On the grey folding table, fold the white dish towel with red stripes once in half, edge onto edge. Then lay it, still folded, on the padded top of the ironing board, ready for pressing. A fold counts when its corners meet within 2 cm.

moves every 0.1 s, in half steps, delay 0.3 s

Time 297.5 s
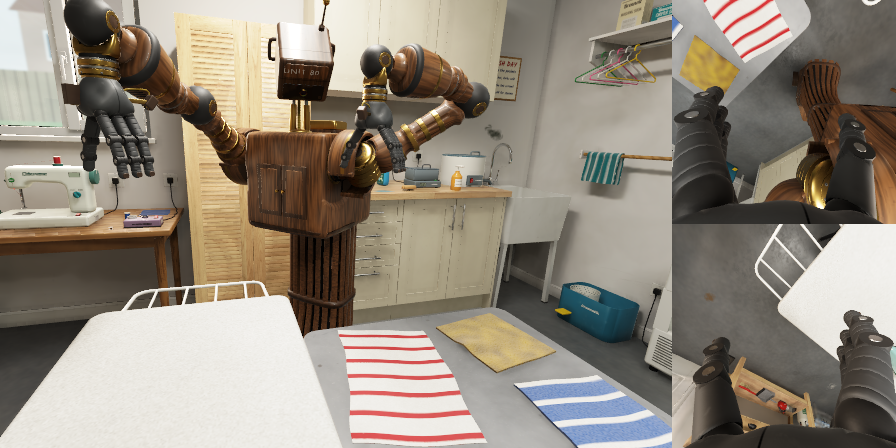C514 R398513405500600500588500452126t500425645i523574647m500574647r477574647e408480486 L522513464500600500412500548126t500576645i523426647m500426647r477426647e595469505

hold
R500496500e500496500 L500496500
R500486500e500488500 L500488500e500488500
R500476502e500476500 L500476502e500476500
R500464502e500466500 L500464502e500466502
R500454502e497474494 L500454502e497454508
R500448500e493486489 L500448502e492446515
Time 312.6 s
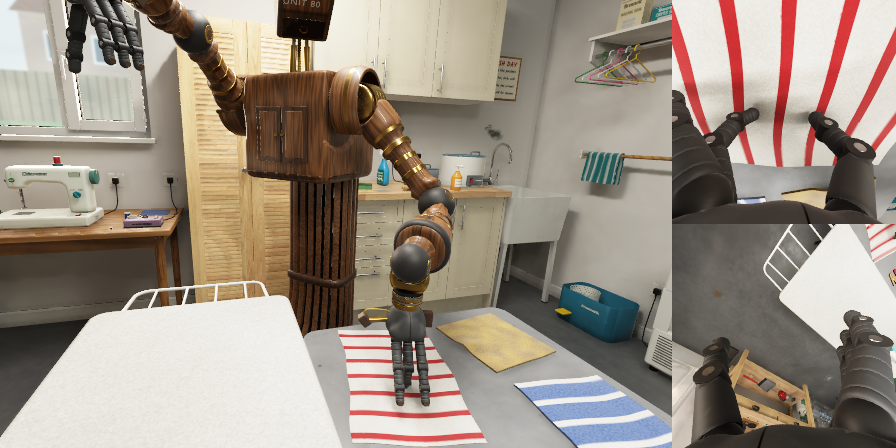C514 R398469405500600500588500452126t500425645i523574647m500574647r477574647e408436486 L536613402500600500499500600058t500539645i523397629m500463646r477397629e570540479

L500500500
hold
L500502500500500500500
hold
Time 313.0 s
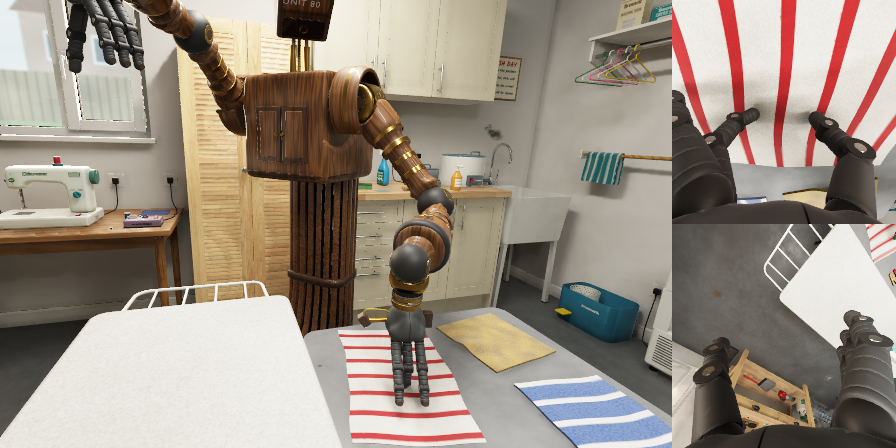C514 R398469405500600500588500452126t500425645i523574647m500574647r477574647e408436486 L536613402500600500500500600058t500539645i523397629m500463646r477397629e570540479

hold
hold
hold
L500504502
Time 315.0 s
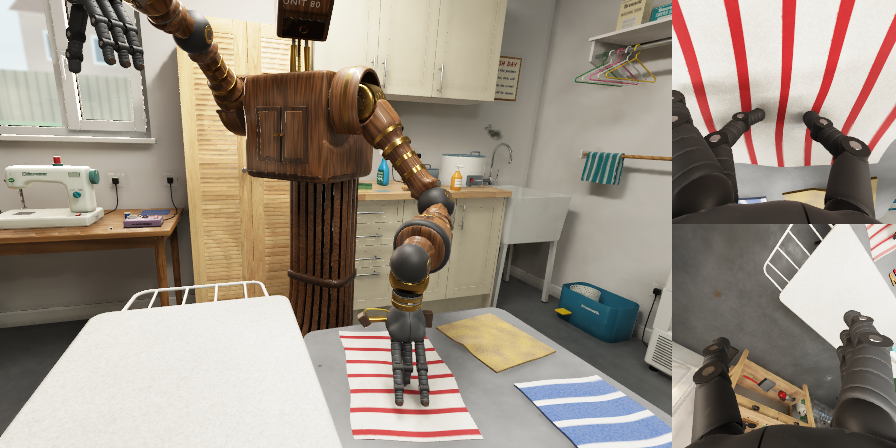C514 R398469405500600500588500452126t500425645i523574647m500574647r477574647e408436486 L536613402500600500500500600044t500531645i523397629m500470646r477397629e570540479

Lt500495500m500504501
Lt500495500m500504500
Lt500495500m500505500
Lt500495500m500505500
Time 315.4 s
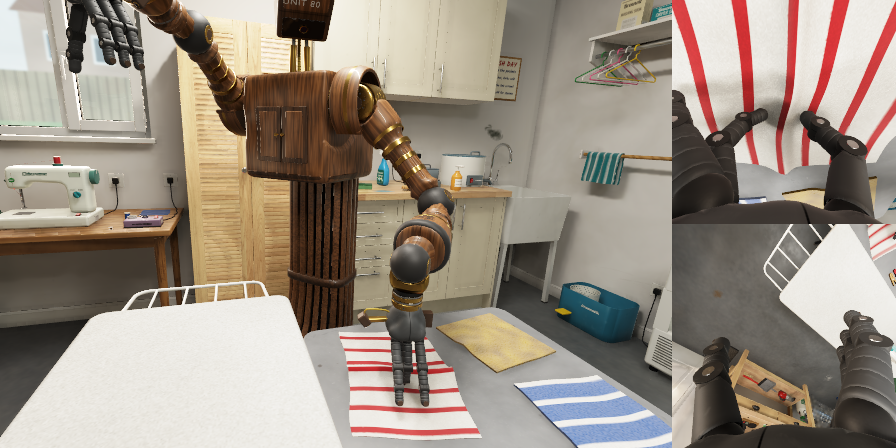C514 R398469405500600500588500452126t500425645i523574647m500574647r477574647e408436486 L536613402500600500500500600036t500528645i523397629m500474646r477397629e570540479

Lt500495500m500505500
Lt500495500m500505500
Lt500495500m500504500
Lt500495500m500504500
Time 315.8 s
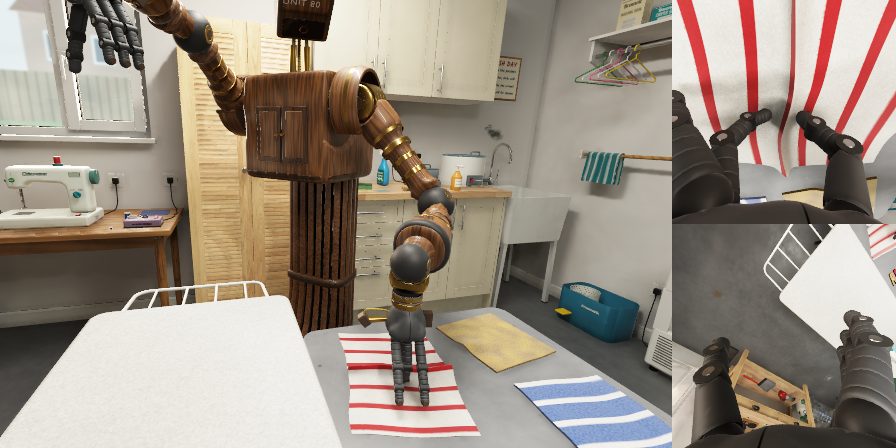C514 R398469405500600500588500452126t500425645i523574647m500574647r477574647e408436486 L536613402500600500500500600026t500523645i523397629m500479646r477397629e570540479

Lt500496500m500504500
Lt500496500m500504500
Lt500496500m500504500
Lm500504501
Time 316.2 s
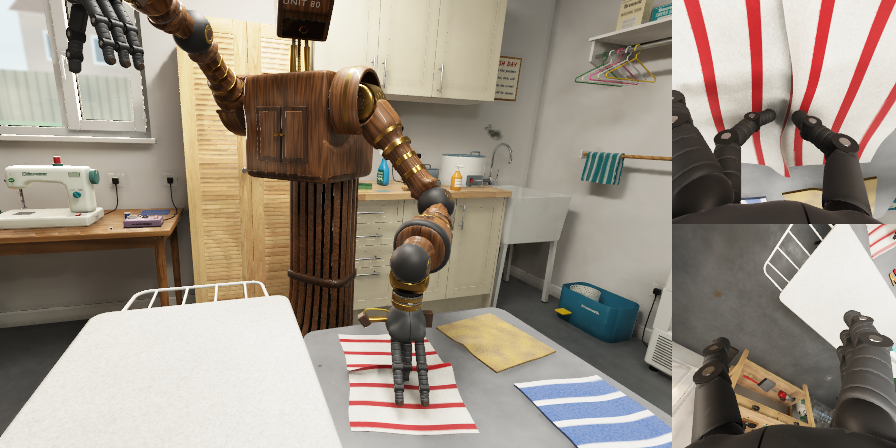C514 R398469405500600500588500452126t500425645i523574647m500574647r477574647e408436486 L536613402500600500500500600017t500518645i523397629m500483646r477397629e570540479

Lt500496500
Lt500496500m500505500
Lt500495500m500501500
Lt500497499m500505498
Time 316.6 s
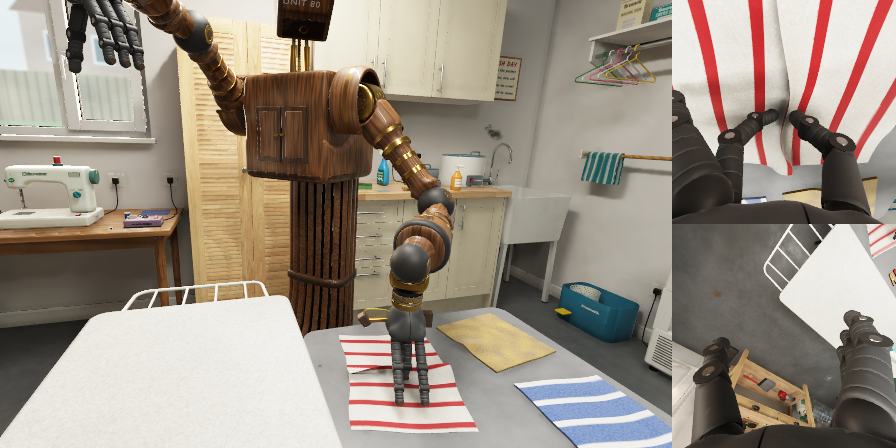C514 R398469405500600500588500452126t500425645i523574647m500574647r477574647e408436486 L536613402500600500500500600011t500515645i523397629m500486647r477397629e570540479

Lt500485493i500504503m500524488r500504503
L500506500t500475485i500506505m500539475r500506505
L500504500t500472482i500506505m500540469r500506505
Li500506505m500539471r500506505
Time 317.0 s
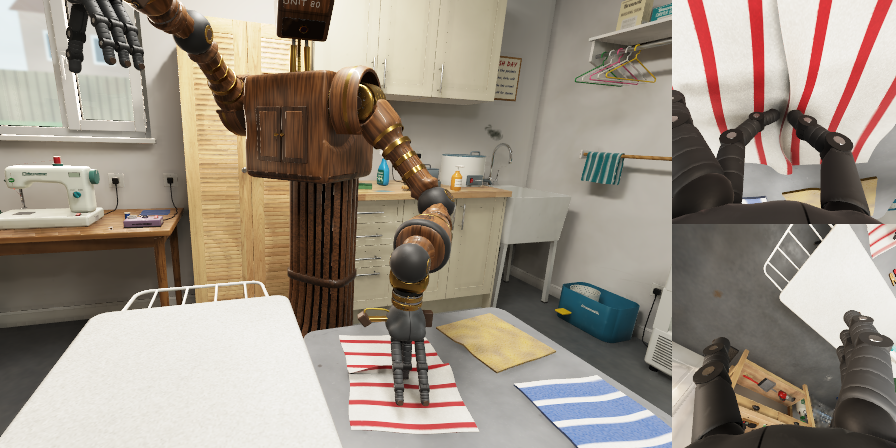C514 R398469405500600500588500452126t500425645i523574647m500574647r477574647e408436486 L536613402500600500500500600005t500512645i523397629m500490646r477397629e570540479

L500504500i500506505r500506505
Li500507505m500539471r500507505
L500506502i500507504r500507504
Li500507504r500507504
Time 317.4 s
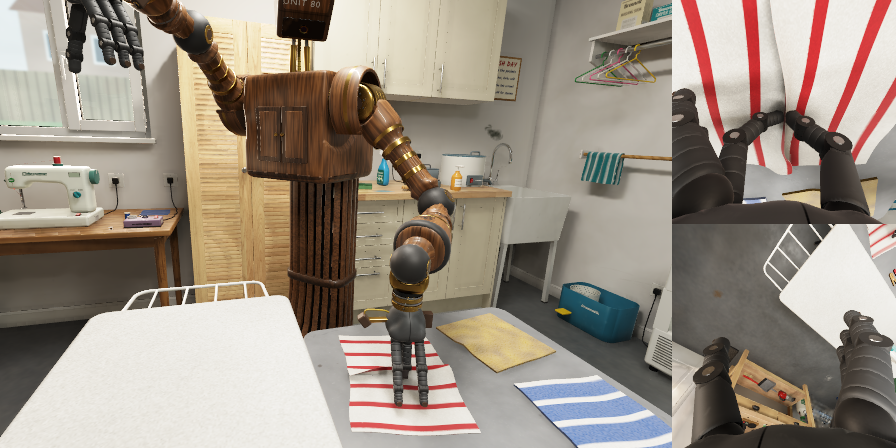C514 R398469405500600500588500452126t500425645i523574647m500574647r477574647e408436486 L536613402500600500500500600000t500510643i523405635m500493644r477405635e570540479

Lt500473483i500507504r500507504
Li500507504r500507504
Li500507504r500507504
hold
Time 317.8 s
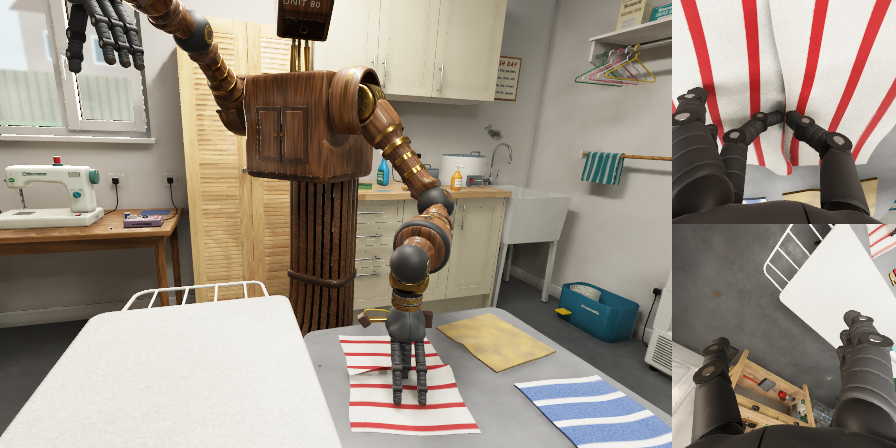C514 R398469405500600500588500452126t500425645i523574647m500574647r477574647e408436486 L536613402500600500500500600000t500510643i523413640m500493644r477413640e570540479

Li500504502r500504502
L501492506
L501462522500498500500r500501500
L501430540502498500500r500501500
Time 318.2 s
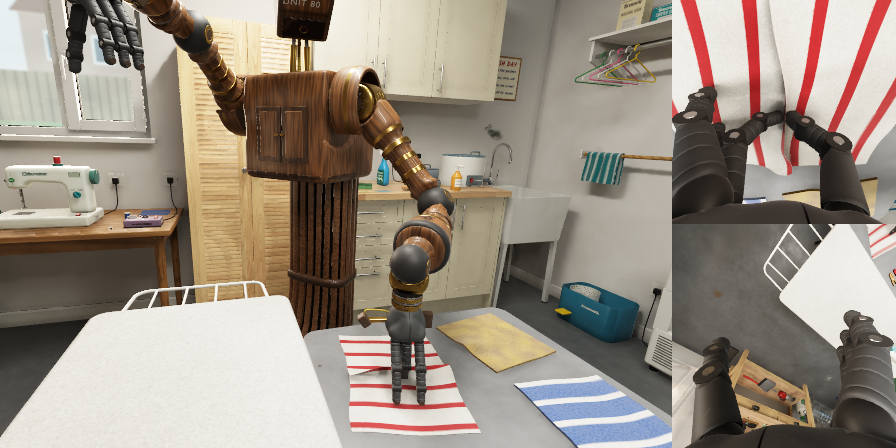C514 R398469405500600500588500452126t500425645i523574647m500574647r477574647e408436486 L536613402500600500500500600000t500510643i523420645m500493644r477420645e570540479

L501414555508500501500
L501408557514500500500
L499400540516500500500
L500396518518500500500
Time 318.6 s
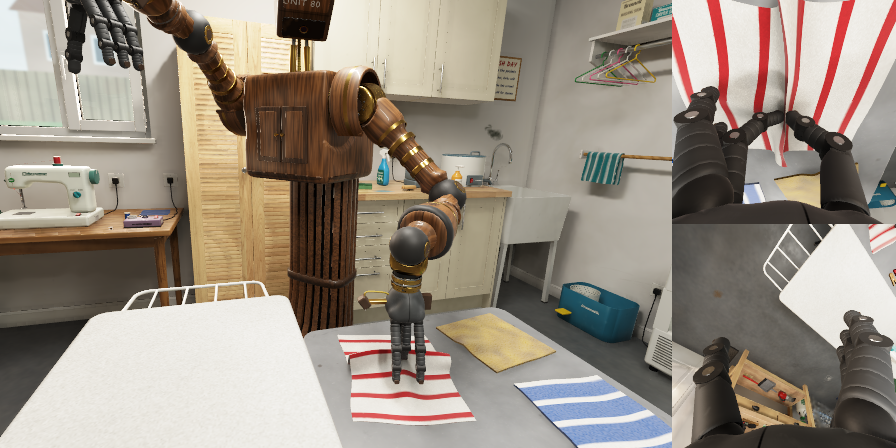C514 R398469405500600500588500452126t500425645i523574647m500574647r477574647e408436486 L536603408500600501499499600000t500510643i523422645m500493644r477422645e577535480

L501400496518500500500
L502422472514500500500
L501466442508500501500
L500504421
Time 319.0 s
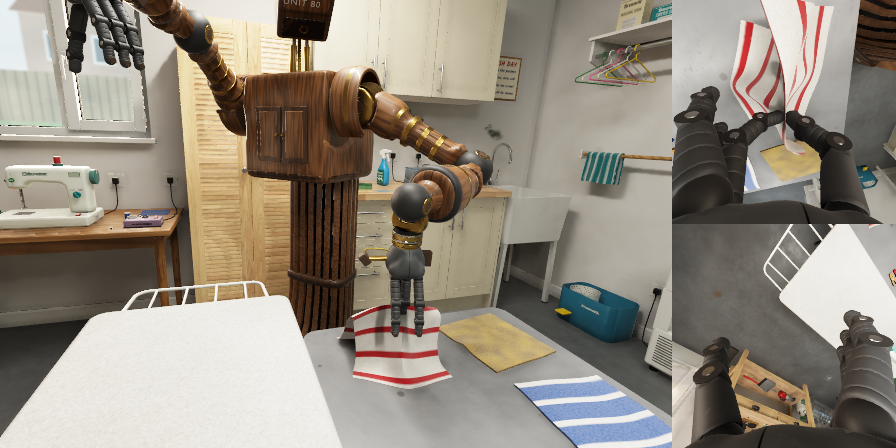C514 R398469405500600500588500452126t500425645i523574647m500574647r477574647e408436486 L536582415500599512499488599000t500510643i523422645m500493644r477423645e590515474

L499528409
L498542403
L497554411496500498500
L496564421492500497500
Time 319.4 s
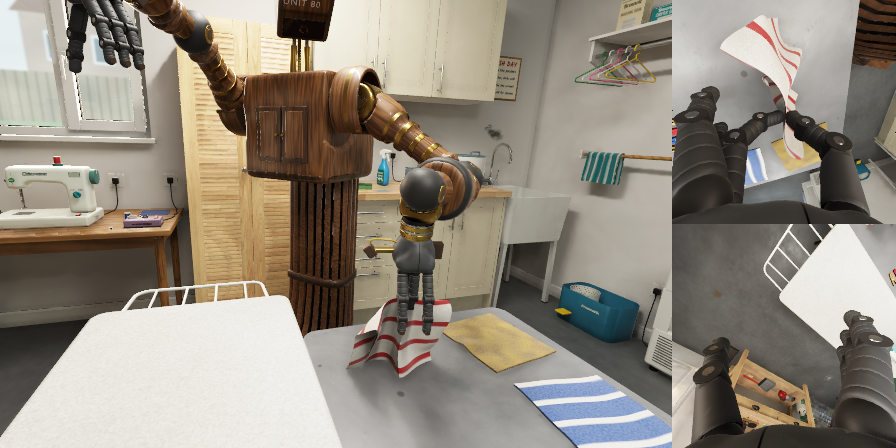C514 R398469405500600500588500452126t500425645i523574647m500574647r477574647e408436486 L536576402499598517499483598000t500510643i523422645m500493644r477423645e582521467

L499570425490500499500
L501570428488500498500
L501570430488500498500
L501568432488502498500
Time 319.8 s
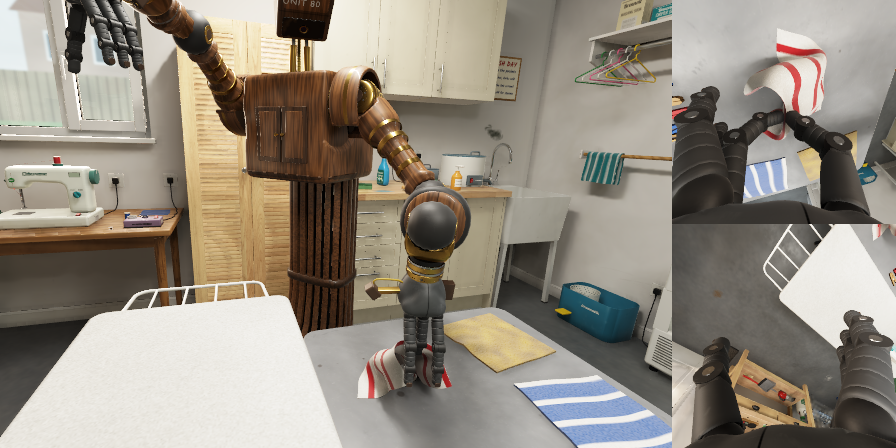C514 R398469405500600500588500452126t500425645i523574647m500574647r477574647e408436486 L536589383499599516499484599000t500510643i523422645m500493644r477423645e560533458

L500562439488502498500
L500552452490500499500
L500536466
L501522478
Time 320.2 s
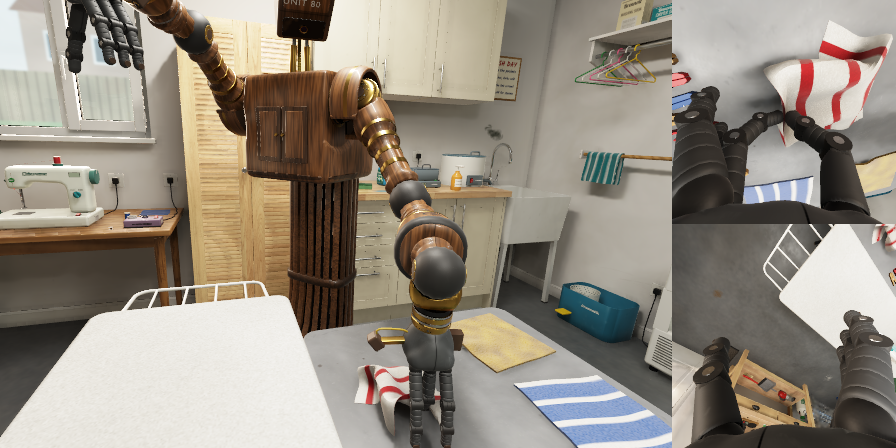C514 R398469405500600500588500452126t500425645i523574647m500574647r477574647e408436486 L536603368499600509499491600000t500510643i523422645m500493644r477423645e545532448

L501512490496500498500
hold
L502502500
hold
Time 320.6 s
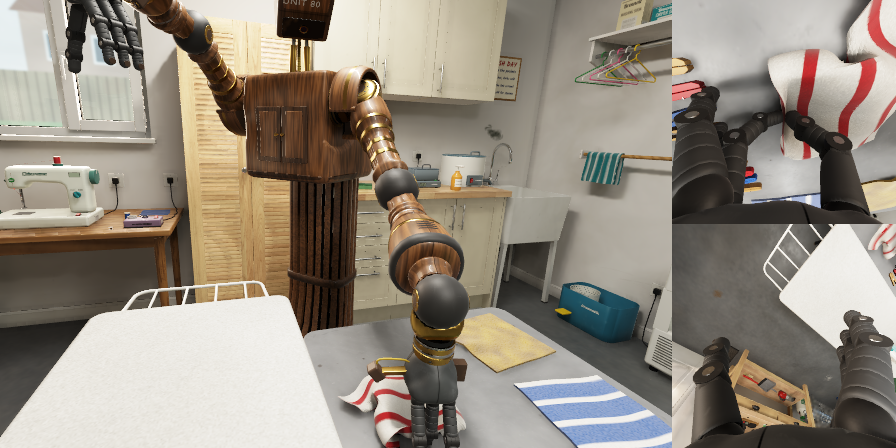C514 R398469405500600500588500452126t500425645i523574647m500574647r477574647e408436486 L536610361499600506499494600000t500510643i523422645m500493644r477422645e534525439

hold
hold
L495486509
L488472519498498500500
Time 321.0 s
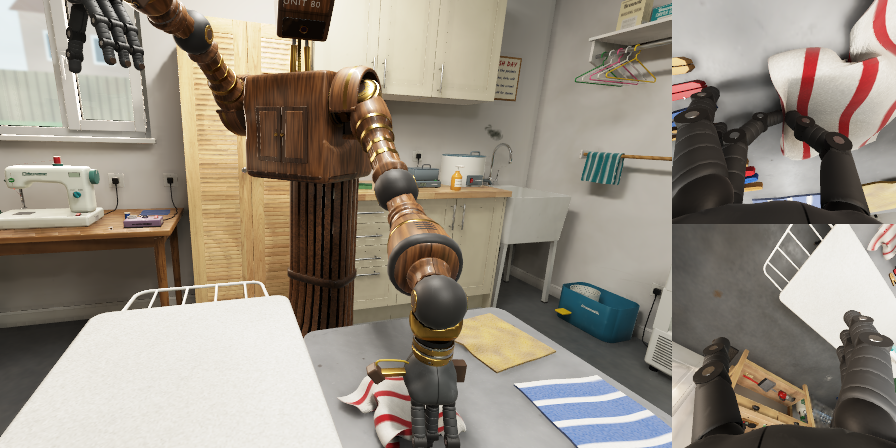C514 R398469405500600500588500452126t500425645i523574647m500574647r477574647e408436486 L536611361500600505499495600000t500510643i523422645m500493644r477422645e534525439

L485466524496498499500
L483466524496498501500
L482460530496496501500
L479452538496494499500
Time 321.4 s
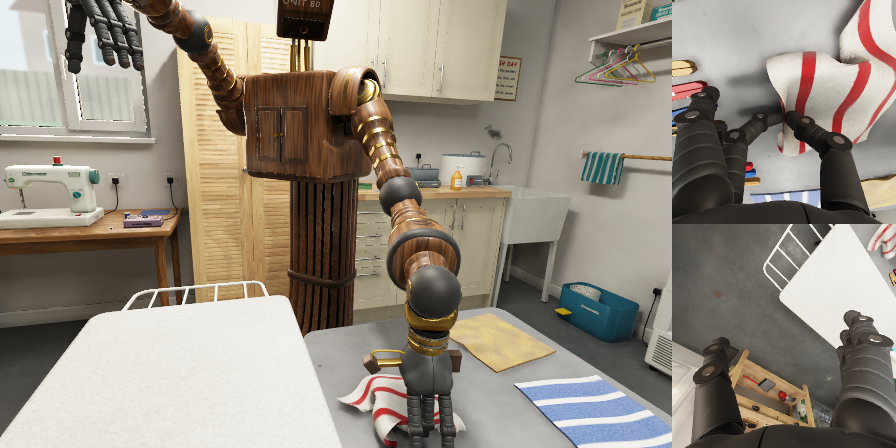C514 R398469405500600500588500452126t500425645i523574647m500574647r477574647e408436486 L535607363501600504498496600000t500510643i523422645m500493644r477422645e538530444

L478448548494494501500
L482448560492494501500
L489448567490494501500
L491448571488494500500
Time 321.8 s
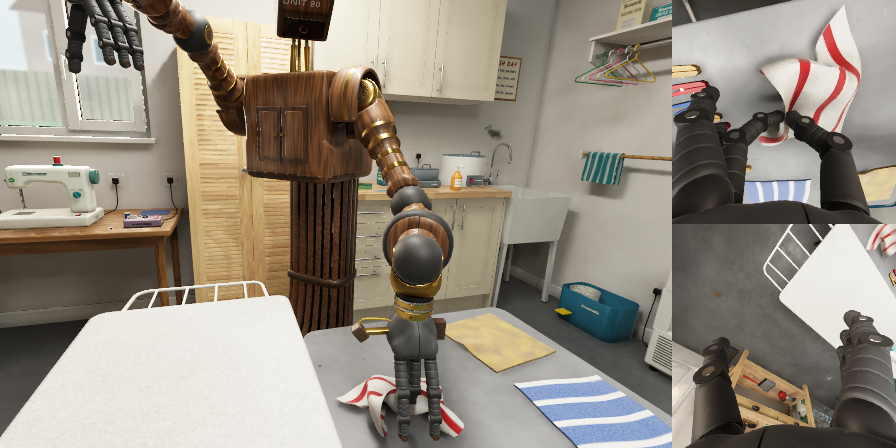C514 R398469405500600500588500452126t500425645i523574647m500574647r477574647e408436486 L530598370500600499495501600000t500510643i523422645m500493644r477422645e547536453

L489452571488494500500
L487464573488494498500
L486480577490492499500
L488502581492492499500
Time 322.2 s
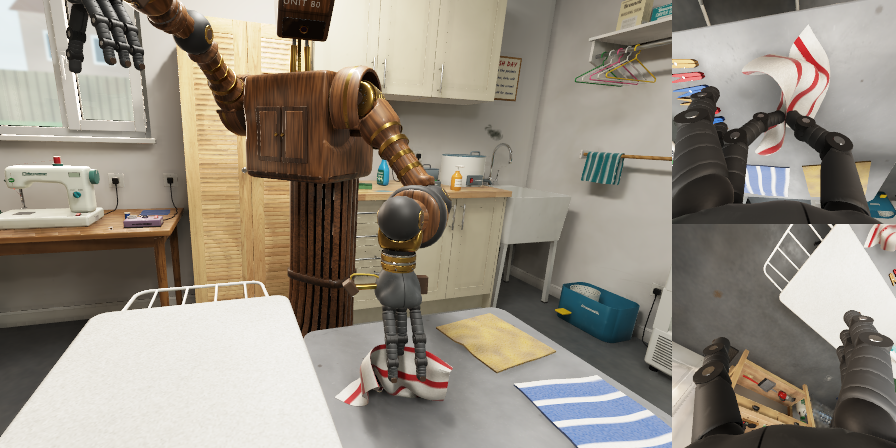C514 R398469405500600500588500452126t500425645i523574647m500574647r477574647e408436486 L527586385501599490491510599000t500510643i523422645m500494644r477422645e563537465

L488518581492494499500
L487524583490494499500
L487526583492494499500
L486534579496494499500
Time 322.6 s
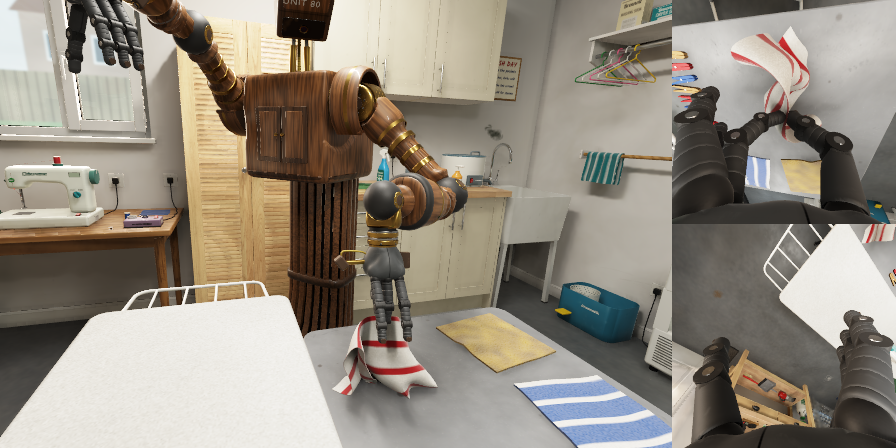C514 R398469405500600500588500452126t500425645i523574647m500574647r477574647e408436486 L524584402503598482486519597000t500510643i523422645m500494644r477422645e577533476

L486542575498494500500
L489550569500496500500
L489554567502498500500
L489554567504496501500
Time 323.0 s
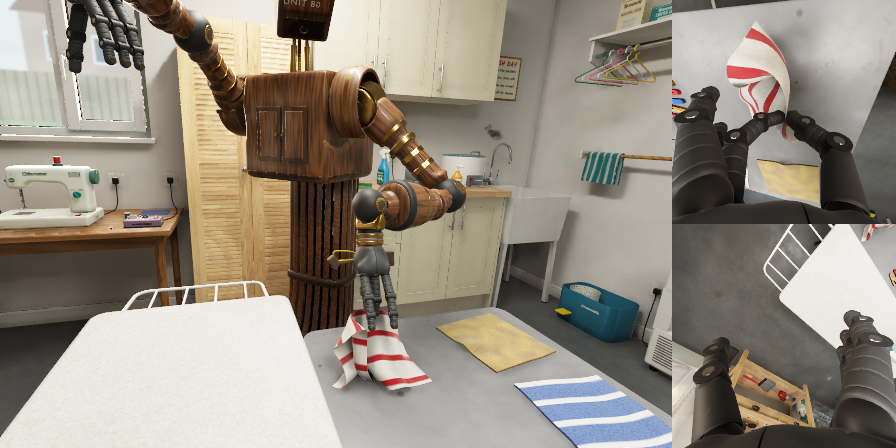C514 R398469405500600500588500452126t500425645i523574647m500574647r477574647e408436486 L521591419505597477481524595000t500510643i523422645m500494644r477422645e581535489

L489554567504496501500
L489556567
L490548559502498500500
L494526533
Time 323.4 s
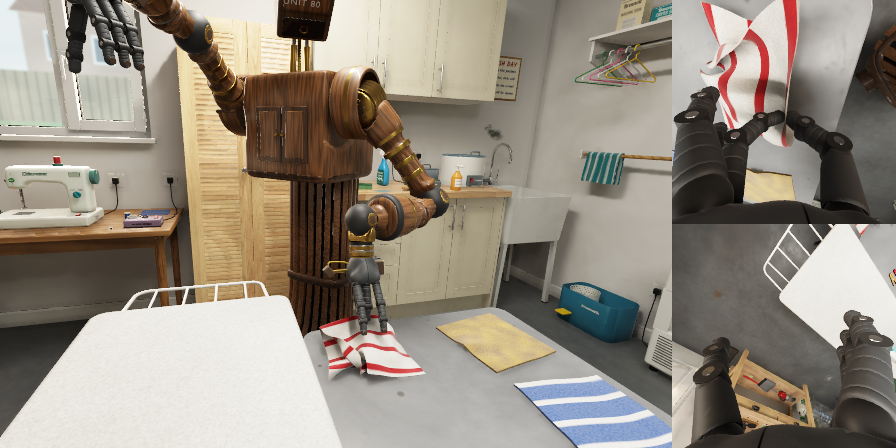C514 R398469405500600500588500452126t500425645i523574647m500574647r477574647e408436486 L518602434505597478478522595000t500510643i523422645m500494644r477422645e575543506

L499508510
hold
hold
hold
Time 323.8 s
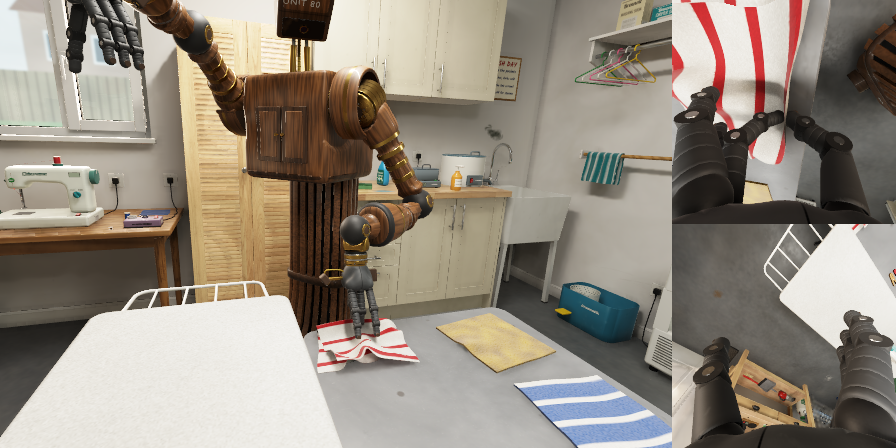C514 R398469405500600500588500452126t500425645i523574647m500574647r477574647e408436486 L516610444505598479477521595000t500510643i523422645m500494644r477422645e568548521

hold
hold
hold
hold
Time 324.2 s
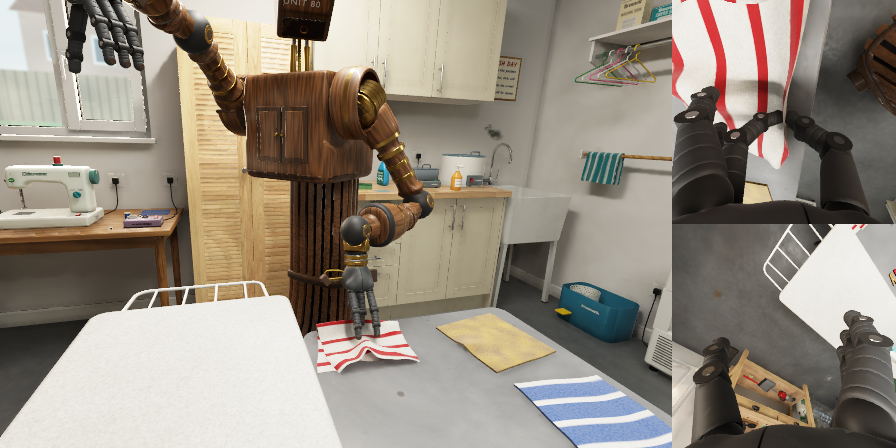C514 R398469405500600500588500452126t500425645i523574647m500574647r477574647e408436486 L517611444505598479477521595000t500509643i523422645m500494644r477422645e568548521

hold
Lm500539470
hold
hold
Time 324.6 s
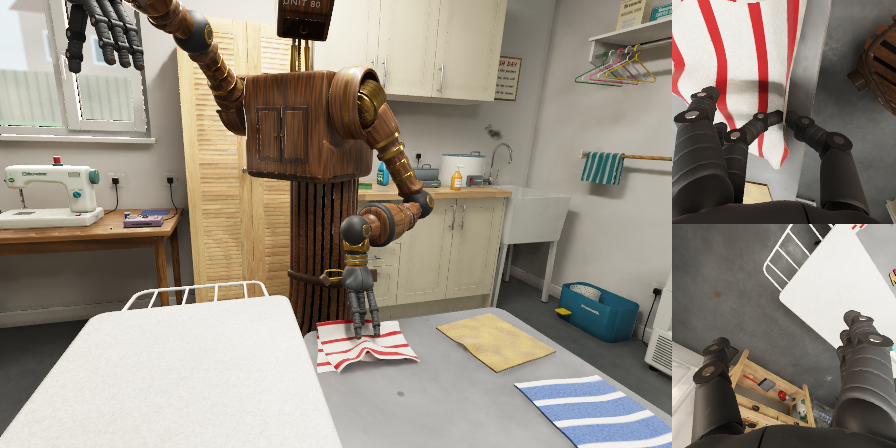C514 R398469405500600500588500452126t500425645i523574647m500574647r477574647e408436486 L517611444505598479477521595000t500509642i523422645m500493645r477422645e568548521

hold
hold
Lt500474484
hold
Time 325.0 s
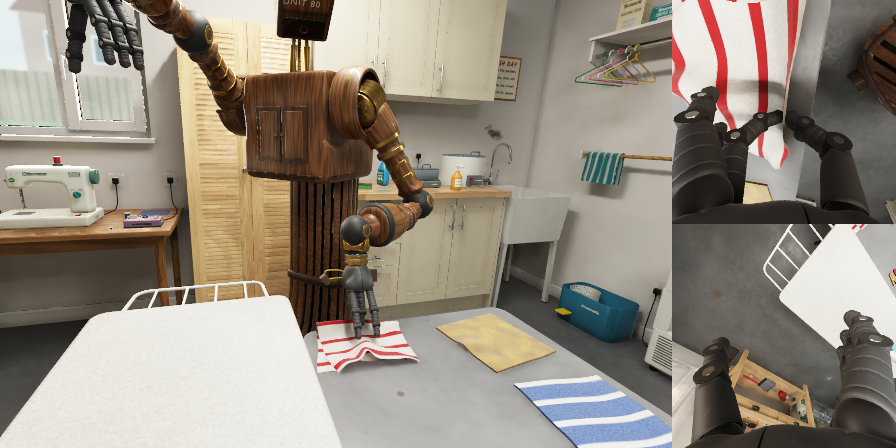C514 R398469405500600500588500452126t500425645i523574647m500574647r477574647e408436486 L516611444505598479477521595000t500509642i523422645m500493645r477422645e568548521

hold
hold
hold
hold
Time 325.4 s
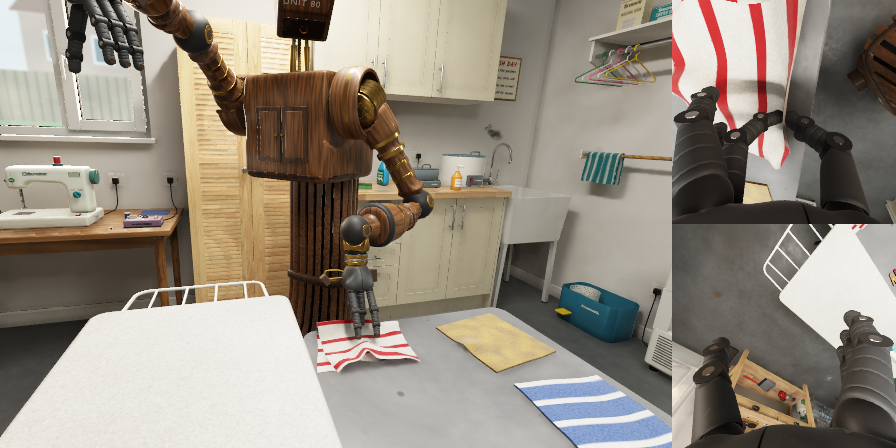C514 R398469405500600500588500452126t500425645i523574647m500574647r477574647e408436486 L516611444505598479477521595000t500509642i523422645m500493645r477422645e568548521

hold
hold
hold
hold
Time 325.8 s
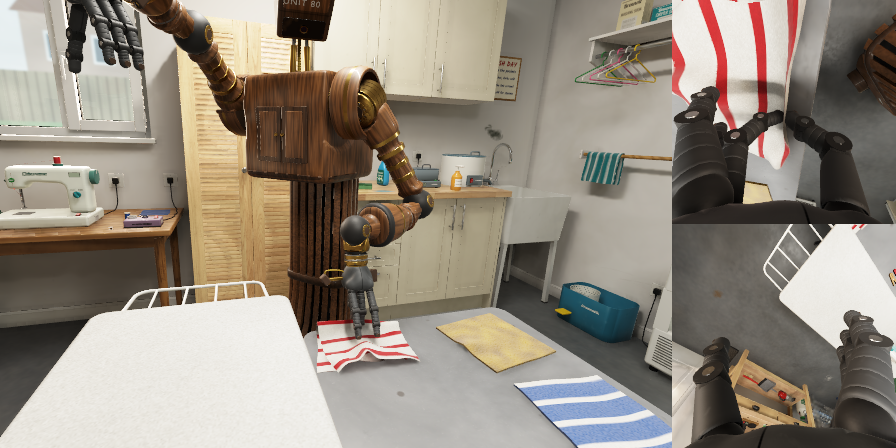C514 R398469405500600500588500452126t500425645i523574647m500574647r477574647e408436486 L516611444505598479477521595000t500509642i523422645m500493645r477422645e568548521

hold
hold
hold
hold
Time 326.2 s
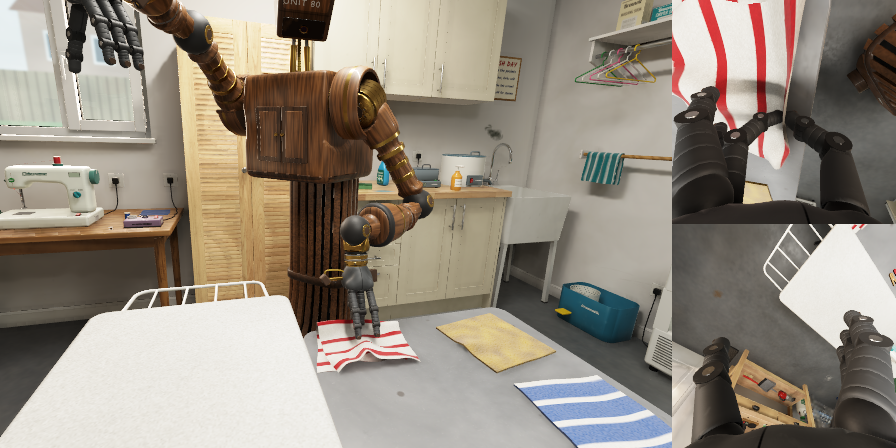C514 R398469405500600500588500452126t500425645i523574647m500574647r477574647e408436486 L516611444505598479477521595000t500509642i523422645m500493645r477422645e568548521

hold
hold
hold
Lm500540469
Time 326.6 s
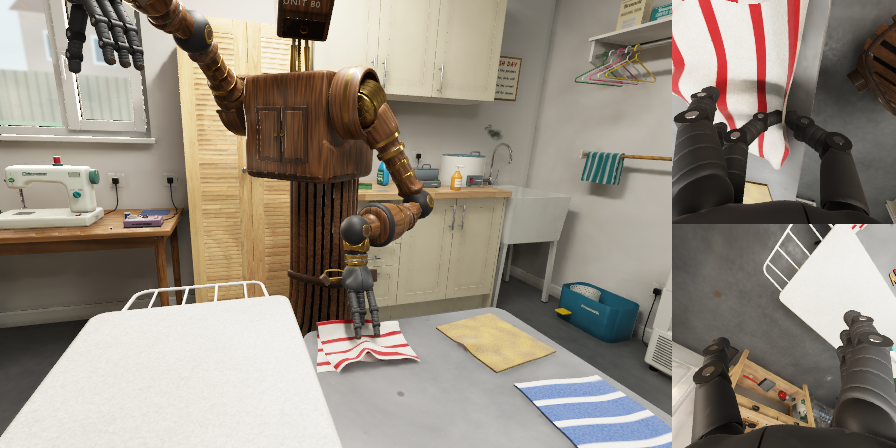C514 R398469405500600500588500452126t500425645i523574647m500574647r477574647e408436486 L516611444505598479477521595000t500509642i523422645m500493645r477422645e568548521

hold
hold
hold
hold
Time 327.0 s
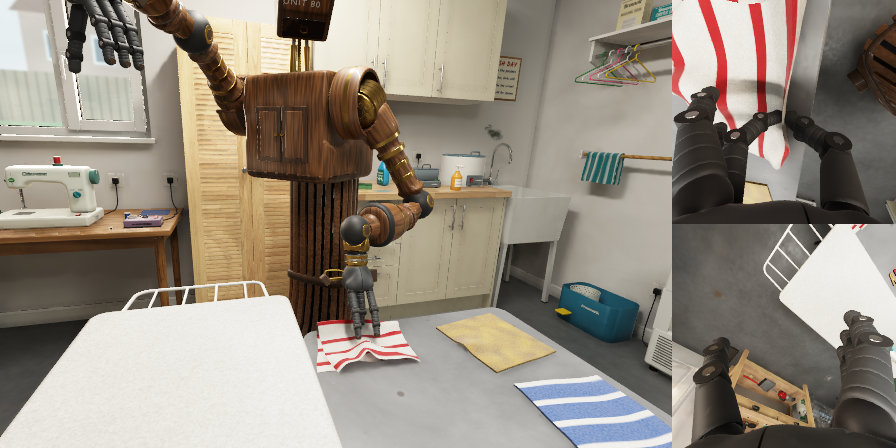C514 R398469405500600500588500452126t500425645i523574647m500574647r477574647e408436486 L516611444505598479477521595000t500509642i523422645m500493645r477422645e568548521

hold
hold
hold
hold
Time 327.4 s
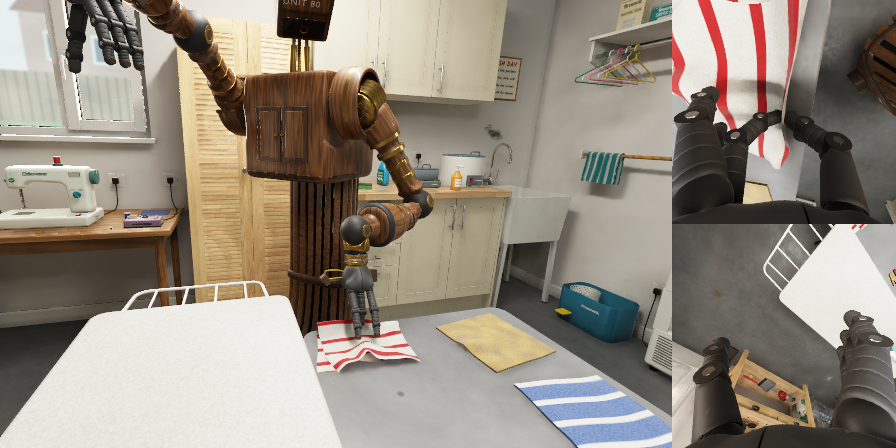C514 R398469405500600500588500452126t500425645i523574647m500574647r477574647e408436486 L516611444505598479477521595000t500508642i523422645m500493645r477422645e568548521

hold
hold
hold
hold
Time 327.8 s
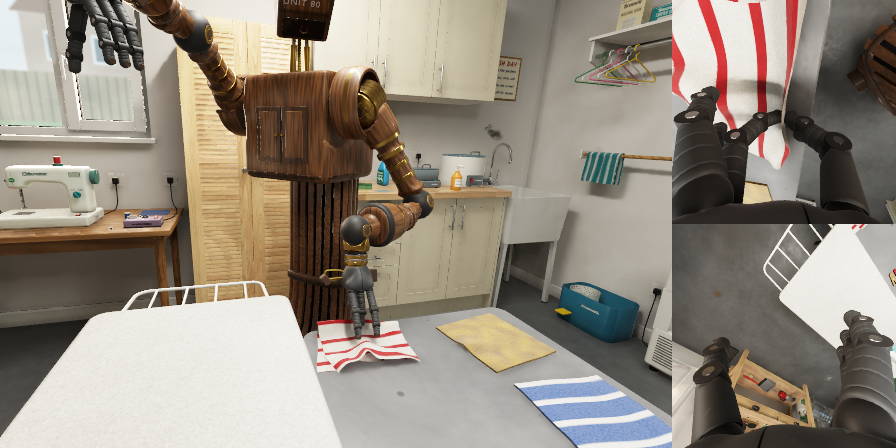C514 R398469405500600500588500452126t500425645i523574647m500574647r477574647e408436486 L516611444505598479477521595000t500508642i523422645m500493645r477422645e568548521

hold
hold
hold
hold
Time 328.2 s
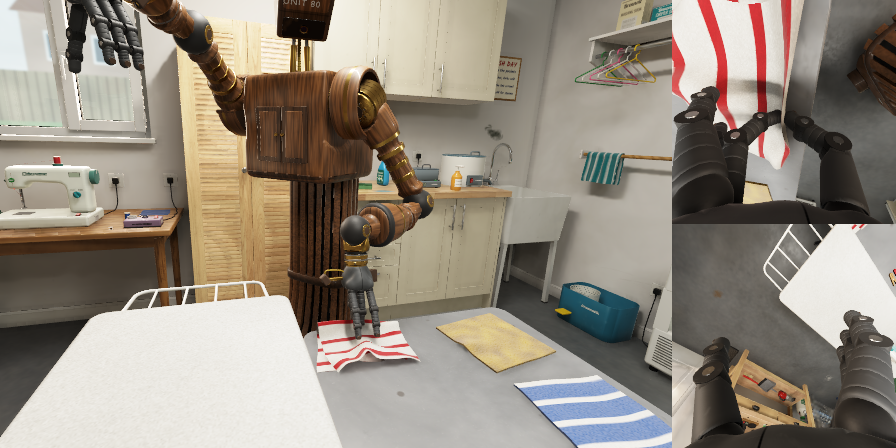C514 R398469405500600500588500452126t500425645i523574647m500574647r477574647e408436486 L516611444505598479477521595000t500508642i523422645m500493645r477422645e568548521

hold
hold
hold
hold
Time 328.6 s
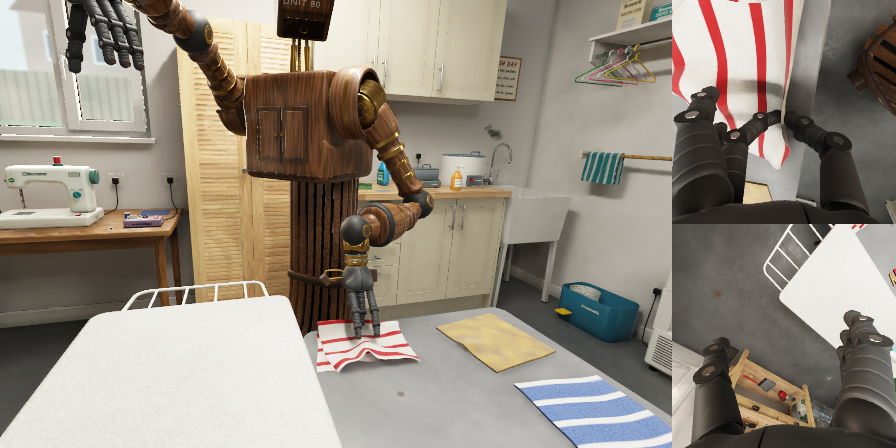C514 R398469405500600500588500452126t500425645i523574647m500574647r477574647e408436486 L516611444505598479477521595000t500508642i523422645m500492645r477422645e568548521

hold
hold
hold
hold
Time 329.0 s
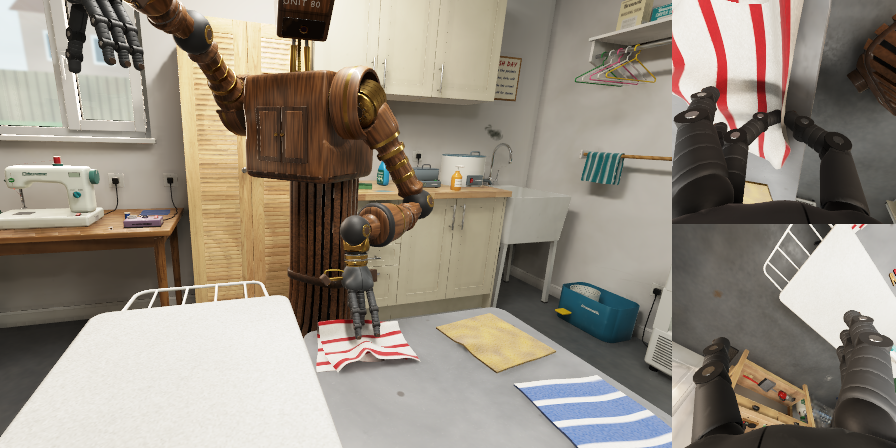C514 R398469405500600500588500452126t500425645i523574647m500574647r477574647e408436486 L516611444505598479477521595000t500508642i523422645m500492645r477422645e568548521

hold
hold
hold
hold
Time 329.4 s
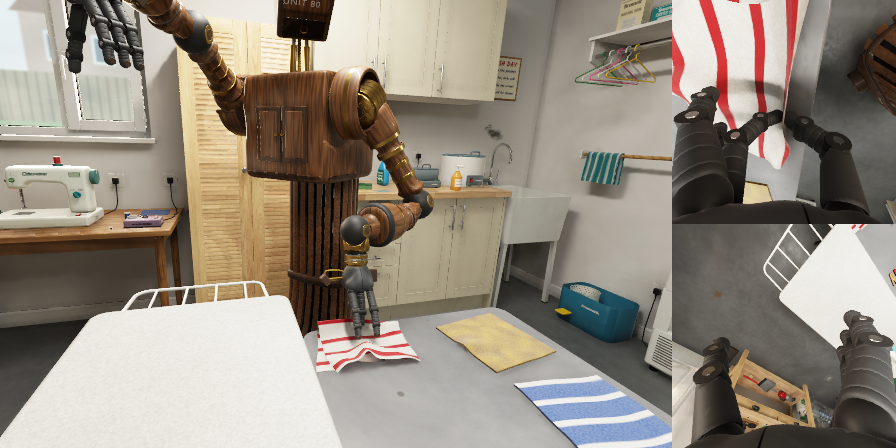C514 R398469405500600500588500452126t500425645i523574647m500574647r477574647e408436486 L516611444505598479477521595000t500508642i523422645m500492645r477422645e568548521

hold
hold
Lm500541468
hold
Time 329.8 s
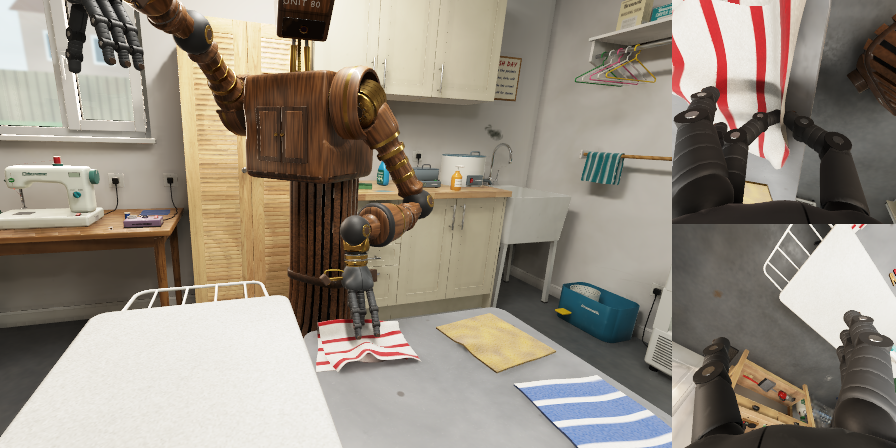C514 R398469405500600500588500452126t500425645i523574647m500574647r477574647e408436486 L516611444505598479477521595000t500508642i523422645m500492646r477422645e568548521

hold
hold
hold
hold
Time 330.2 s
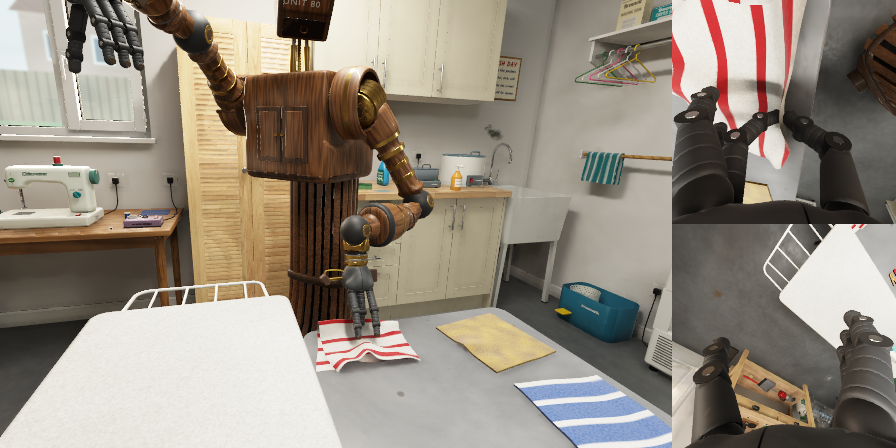C514 R398469405500600500588500452126t500425645i523574647m500574647r477574647e408436486 L517611444505598479477521595000t500507642i523422645m500492646r477422645e568548521

hold
hold
hold
hold
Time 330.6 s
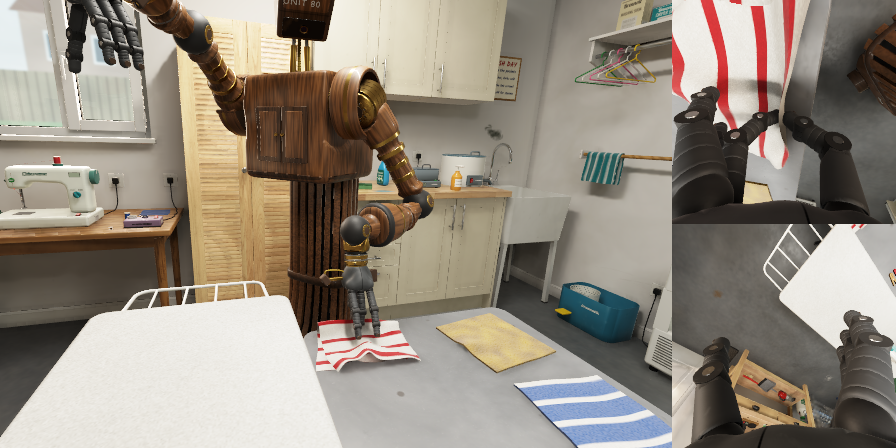C514 R398469405500600500588500452126t500425645i523574647m500574647r477574647e408436486 L517611444505598479477521595000t500507641i523422645m500492646r477422645e568548521

hold
hold
hold
hold
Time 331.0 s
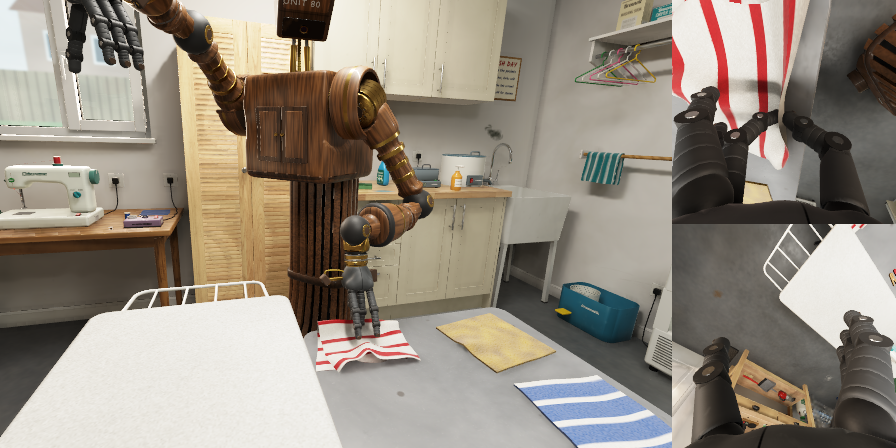C514 R398469405500600500588500452126t500425645i523574647m500574647r477574647e408436486 L517611444505598479477521595000t500507641i523422645m500492646r477422645e568548521

hold
hold
hold
hold
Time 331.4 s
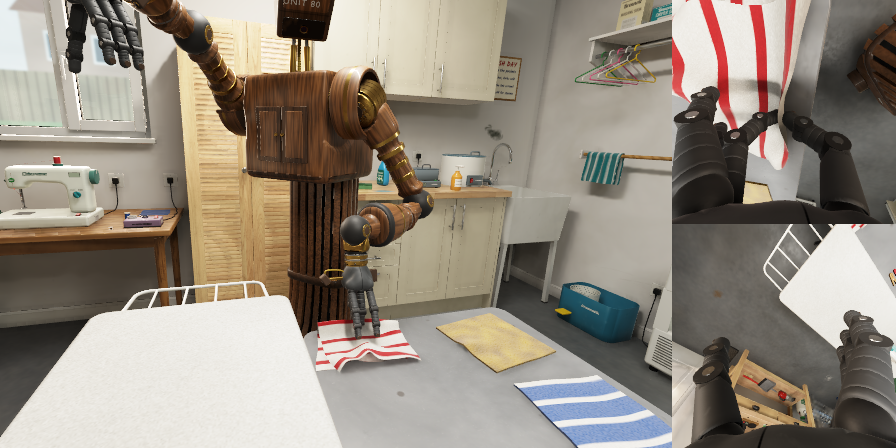C514 R398469405500600500588500452126t500425645i523574647m500574647r477574647e408436486 L516611444505598479477521595000t500507641i523422645m500492646r477422645e568548521

hold
hold
hold
hold
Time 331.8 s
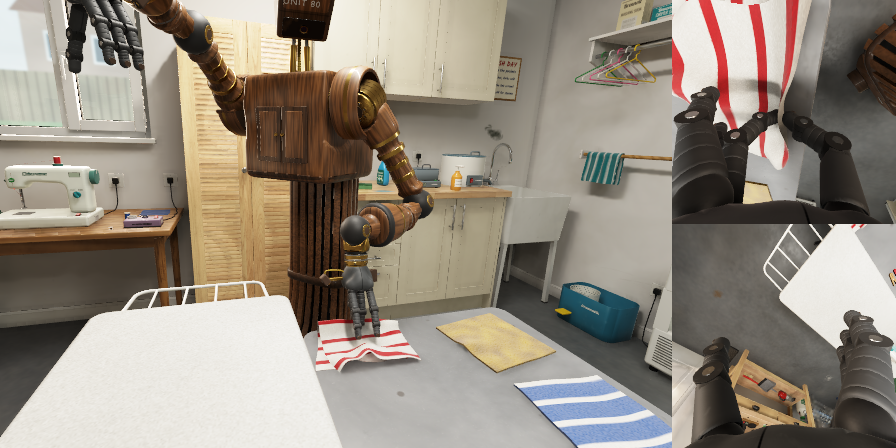C514 R398469405500600500588500452126t500425645i523574647m500574647r477574647e408436486 L516611444505598479477521595000t500507641i523422645m500492646r477422645e568548521

hold
hold
hold
hold
